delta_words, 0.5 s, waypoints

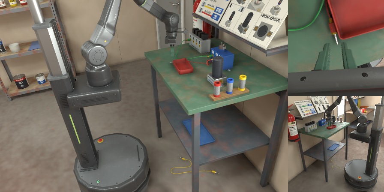R 114 639 1455, -2 100 0, -7 0 -100, 20. Base. Camera 1570, -6 54 84, 99 11 0

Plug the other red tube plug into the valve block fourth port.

R left 13 down 20 ccw 13 tipright 1 B500500500
